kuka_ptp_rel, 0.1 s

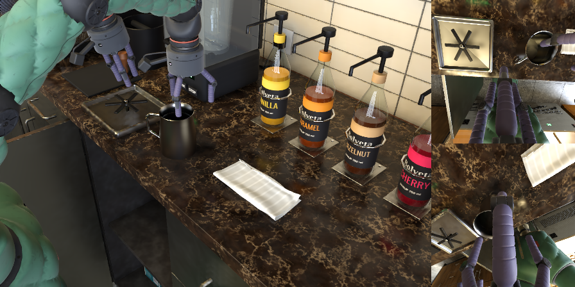R joints -19 27 24 70 -21 66 28, 574 -40 150, 1 -1 -100, 2 -100 1, 100. L joints -20 9 11 109 -33 47 71, 494 100 196, 26 0 -97, 51 -85 14, 33. Torso joints 323. Camera 35 -782 681, 53 62 -58, 76 -65 0

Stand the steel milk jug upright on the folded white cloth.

R: PTP_REL {A1 -0.66, A2 0.32, A3 0.14, A4 -0.13, A5 0.04, A6 -0.17, A7 1.01}
L: PTP_REL {A1 0.78, A2 -0.98, A3 0.05, A4 0.94, A5 -0.22, A6 -0.53, A7 -0.64}
